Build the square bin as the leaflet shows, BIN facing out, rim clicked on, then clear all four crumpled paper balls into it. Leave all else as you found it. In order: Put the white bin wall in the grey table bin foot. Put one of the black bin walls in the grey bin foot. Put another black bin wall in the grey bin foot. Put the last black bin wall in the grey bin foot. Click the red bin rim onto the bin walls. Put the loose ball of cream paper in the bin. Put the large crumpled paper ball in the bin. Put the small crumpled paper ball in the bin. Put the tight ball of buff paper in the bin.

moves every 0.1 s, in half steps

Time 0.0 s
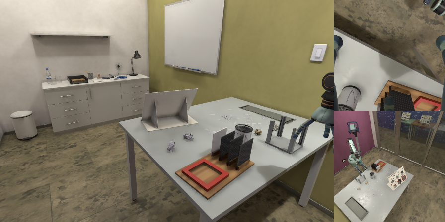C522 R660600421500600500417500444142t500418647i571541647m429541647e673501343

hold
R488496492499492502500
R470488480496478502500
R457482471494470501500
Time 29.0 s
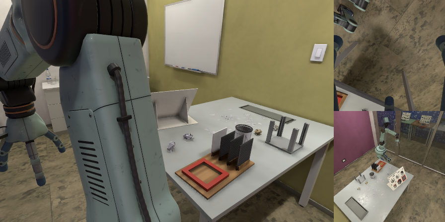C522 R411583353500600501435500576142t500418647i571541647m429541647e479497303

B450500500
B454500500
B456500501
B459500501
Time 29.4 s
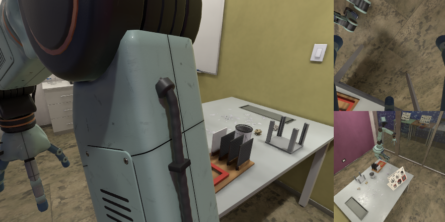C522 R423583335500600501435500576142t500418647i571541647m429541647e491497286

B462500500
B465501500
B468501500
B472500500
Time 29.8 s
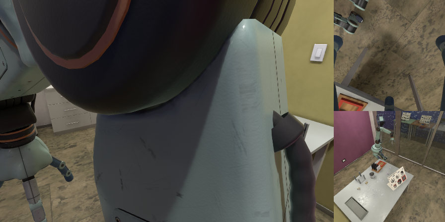C522 R432583322500600501435500576142t500418647i571541647m429541647e499497273

B476500500
B479500500
B483500500
B487500500
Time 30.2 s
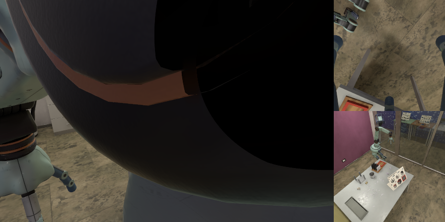C522 R437583314500600501435500576142t500418647i571541647m429541647e505497265

B490500500
B494500500
hold
B500499500
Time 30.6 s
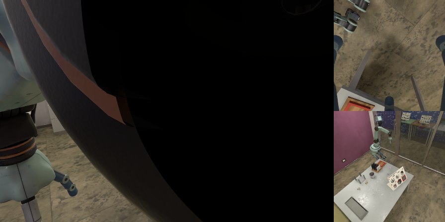C522 R439583312500600501435499576142t500418647i571541647m429541647e507497262

B500497500
B500495500
B500493500
B501490500
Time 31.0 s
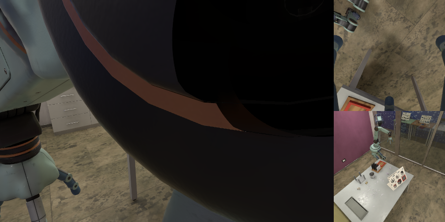C522 R440583313500600501435500576142t500418647i571541647m429541647e508497264

B501488500
B501486500
B501484500
B501483500
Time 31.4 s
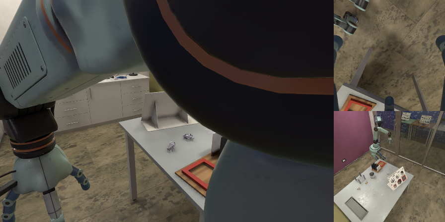C522 R445583317500600501435500576142t500418647i571541647m429541647e513497268

B501481500
B501479500
B501477500
B501475500
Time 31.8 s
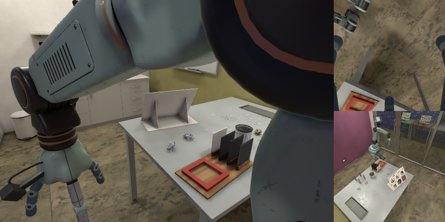C522 R452583323500600501435500576142t500418647i571541647m429541647e520497273

B502473500
B502472500
B502471500
B502469500
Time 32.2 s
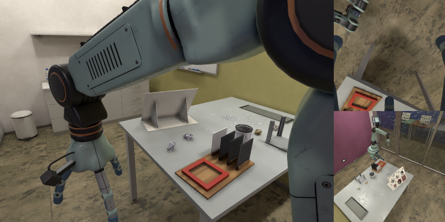C522 R462583330500600501435500576142t500418647i571541647m429541647e530497281

B502467500
B502467499
B502465499
B502464500
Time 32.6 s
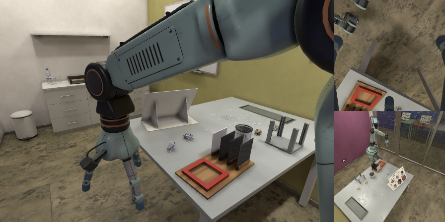C522 R474583340500600501435500576142t500418647i571541647m429541647e541497290

B502463500
B502463500
B502463500
B502462500
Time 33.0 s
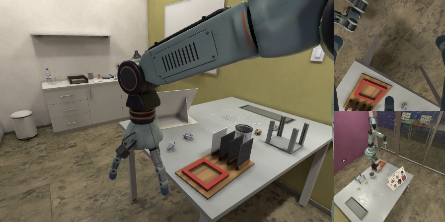C522 R487583350500600501435500576142t500418647i571541647m429541647e555497300

B503461500
B503460500
B502461500
B502460500
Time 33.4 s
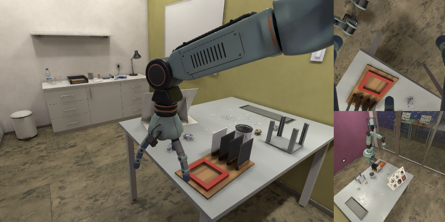C522 R501583361500600501435500576142t500418647i571541647m429541647e568497311

B502460500
B503460499
B503460499
B502461500
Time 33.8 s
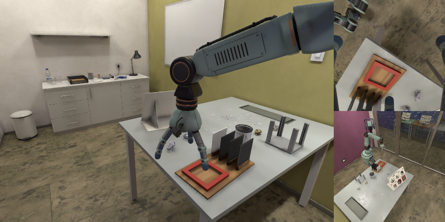C522 R515583372500600501436500576142t500418647i571541647m429541647e582497322

B502462500
B502462500
B502462500
B502464500
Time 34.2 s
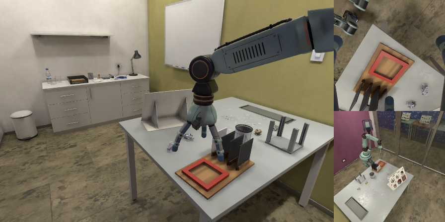C522 R528583382500600501436500576142t500418647i571541647m429541647e596497332

B503465500
B503465500
B502466500
B502468500
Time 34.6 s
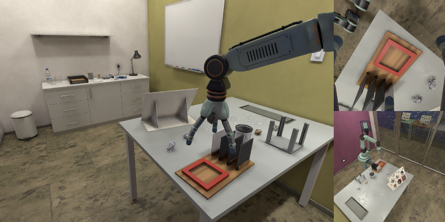C522 R540583392500600501436500576142t500418647i571541647m429541647e608497342

B502469500
B502470499
B501471499
B501473500
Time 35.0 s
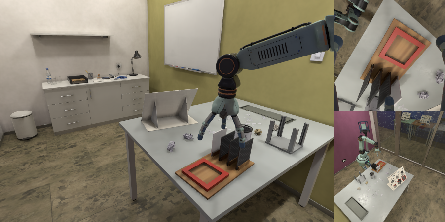C522 R551583400500600501436500577142t500418647i571541647m429541647e619497350

B501475500
B502477500
B502479500
B501480500
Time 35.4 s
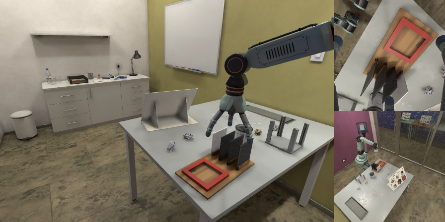C522 R559583407500600501436500577142t500418647i571541647m429541647e627497357

B501482500
B501484500
B501486500
B501488500
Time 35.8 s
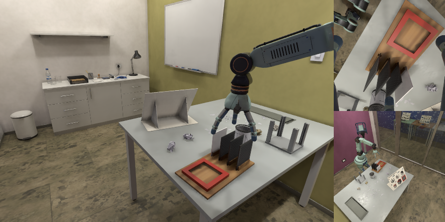C522 R565583411500600501436500577142t500418647i571541647m429541647e633497361

B501490500
B500493500
B500495500
B500496500
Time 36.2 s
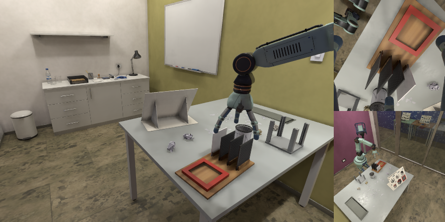C522 R568583413500600501436500577142t500418647i571541647m429541647e635497363

hold
B503496500
B509491500
B516484500
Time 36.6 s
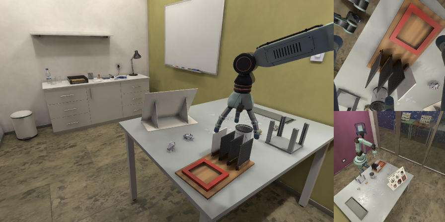C522 R569583415500600501436499577142t500418647i571541647m429541647e636497366

B522478500
B527473500
B530469500
B532467500
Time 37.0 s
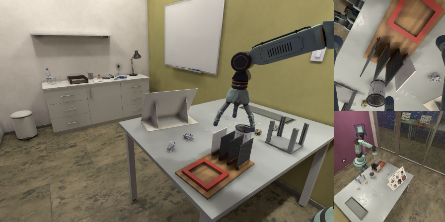C522 R572583431500600501436500577142t500418647i571541647m429541647e639497382

B533467500
B533467500
B531468500
B528472500
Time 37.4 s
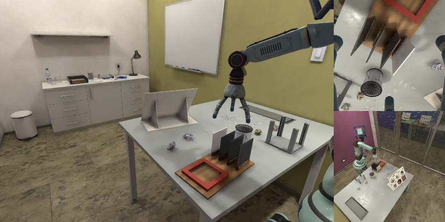C522 R576584452500600500436500577142t500418647i571541647m429541647e643497402

B524475501
B518481501
B513487500
B507494499
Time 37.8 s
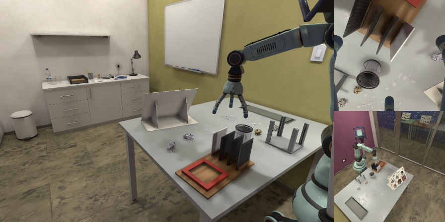C522 R578583464500600500436500576142t500418647i571541647m429541647e646497414

hold
hold
hold
hold
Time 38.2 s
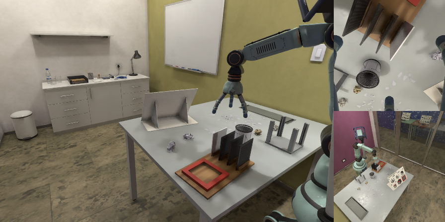C522 R578583464500600501436500577142t500418647i571541647m429541647e645497414

hold
hold
R499504502t500501500i499500500m501500500
R490520508t500512500i490494500m510494500
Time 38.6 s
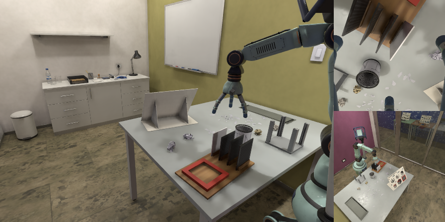C522 R578584464500600501436500577142t500418647i571541647m429541647e645497415

R479536513m510494500
R477542516t500510499i491495499m509495499
R480544516t500507499i491495499m509495499
R480544516t500506500i490494500m510494500
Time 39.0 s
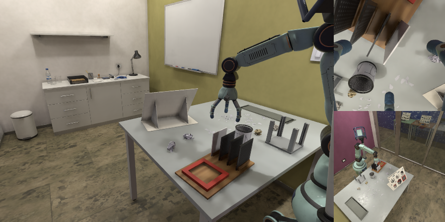C522 R574592468501600500436500577119t500432646i558534647m442534647e639499419

R480544516499502502500t500505500i490494500m511494500
R486542510t500506500i489494500m511494500
R495540504502500501500t500507500i490494500m510494500
R498538499t500508500i490494500m510494500
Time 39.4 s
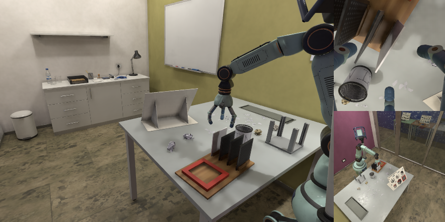C522 R571602470500600500436500577094t500440646i545526647m455526647e634502423

R498536499t500509500i490494500m510494500
R500520500t500509500i490494500m510494500
R500506500t500509500i490494500m510494500
Rt500511500i490494500m510494500
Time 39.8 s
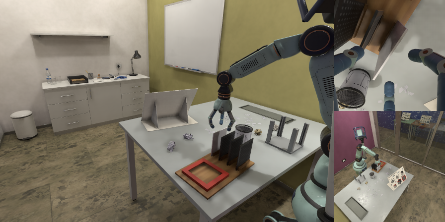C522 R570607470500600501436499577069t500451646i534519647m466519647e632503424

Rt500512500i489494500m510494500
Rt500512500i489494500m510494500
Rt500512500i489494500m511494500
Rt500512500i495497500m505497500
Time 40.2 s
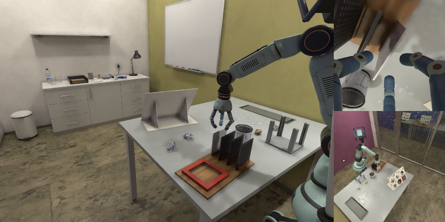C522 R570607470500600501436499577040t500466647i521512647m478513647e632503424

Rt500512500i496497500m505497500
Rt500504500i497498499m503498499
Rt500507497i487493494m513493494
Rt500513494i480489489m520489489
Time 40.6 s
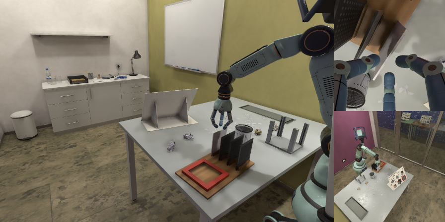C522 R570607470500600501436499577023t500476646i515509645m485509645e632503424

R500508500t500504500i502501501m498501501
R502520501t500499503
R502528501t500496502i505504503m495504503
R502528501t500499501i505503502m495503502
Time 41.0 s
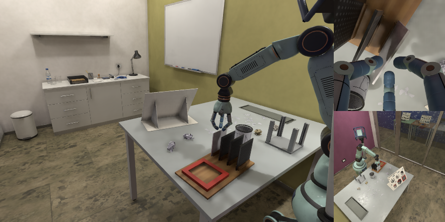C522 R571611470500600500436500577019t500480646i514508645m486508645e631503426

R499528502
R499530502t500500501
R499522502
hold
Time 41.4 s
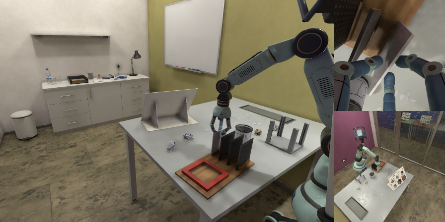C522 R570616470500600500436500577023t500480646i517509646m483510646e629505427

hold
R500500500t500501500i499500500m501500500
Rt500505500i496498500m504498500
hold
Rt500505500i496498500m504498500
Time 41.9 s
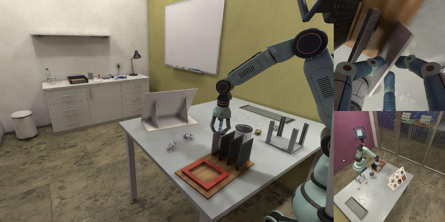C522 R570617470500600501436499577017t500484647i514508646m486508646e629505427

Rt500505500i496498500m504498500
Rt500505500i496498500m504498500
Rt500505500i496498500m504497500
Rt500501500i496497500m504497500
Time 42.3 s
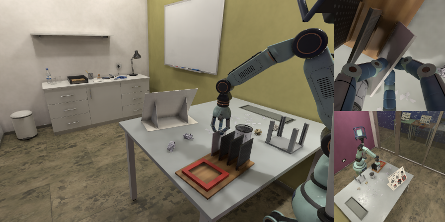C522 R570617470500600501436499577008t500489647i511507647m489507647e629505427

Ri496497500m500499500
Ri495496499
Rt500500499i495496499
Rt500509495i490494493m511494494
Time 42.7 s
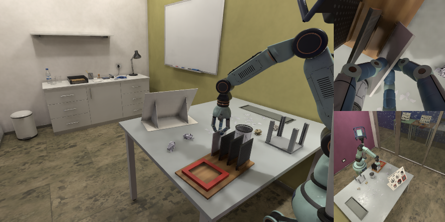C522 R570616470500600501436499577006t500487647i507505647m490506647e629505427

Rt500522488i477486481m525485482
Rt500531479i467480466m535480468
R500494500t500532477i467479464m535480465
R503486499i467479464
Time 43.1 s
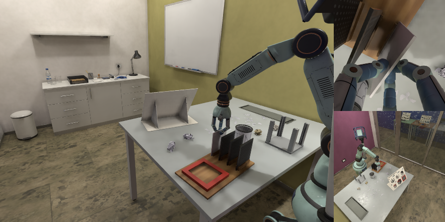C522 R570616470500600501436500577000t500491646i504504645m494504645e629505427

R502476501m533480466
R499464502t500530478
R499450502
R499438502
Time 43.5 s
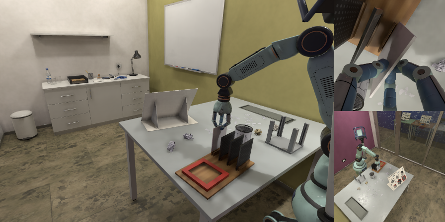C522 R570608471500600501436499577000t500491646i504504645m495504645e632503425

R500426500
R498412499
R499404497
R502398497
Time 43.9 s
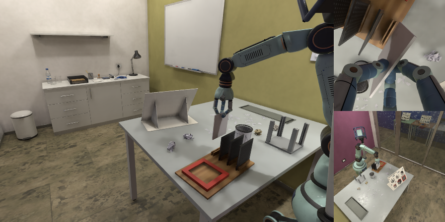C522 R570589470500600501436499577000t500491646i504504645m495504645e637500421

R513408502
R528428509
R550454519498502499500
R572482529498504499500
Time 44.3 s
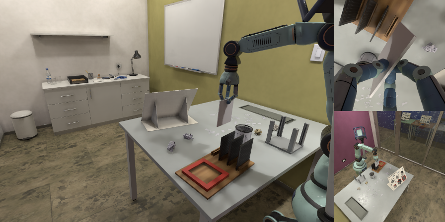C522 R577573472499600500437499577000t500491646i504504645m495504645e643498417

R587496536
R591500537501502498500
R593500538501504498500i467479465
R593500540
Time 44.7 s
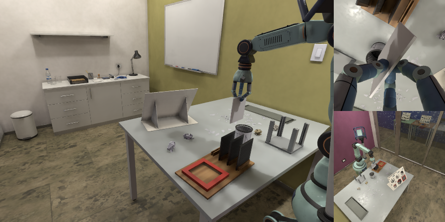C522 R597573480499600500439499579000t500491646i504504645m495504645e649496412

R592500539501502498500
R592500539501502498500
R592500539501502498500
R592500539501504498500
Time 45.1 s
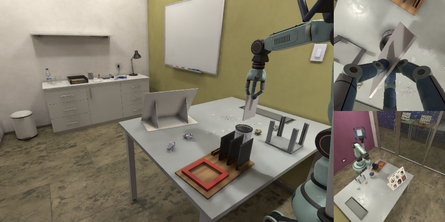C522 R617572489499600500440499580000t500491646i504504645m495504645e650496409

R593500540
R594502539
R593502538499502497500
R594502539499504497500
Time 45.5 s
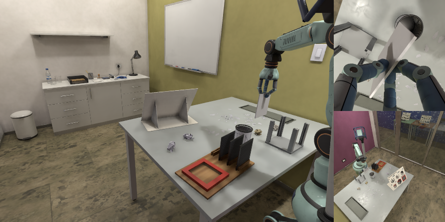C522 R637572497499600500441499581000t500491646i504504645m495504645e649496412

R596502540
R596502540501502498500
R591504537501504498500
R579504533
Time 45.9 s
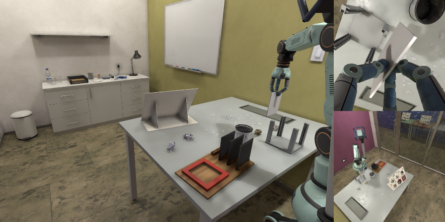C522 R658573505499600500443499582000t500491646i504504645m495504645e650498420

R563508528
R547514519
R527520511501502498500
R509524504
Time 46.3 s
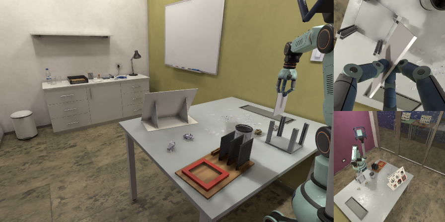C522 R669576510499600500444499583000t500491646i504504645m495504645e652499426

R500518500
R497506501501500498500
hold
R500500500
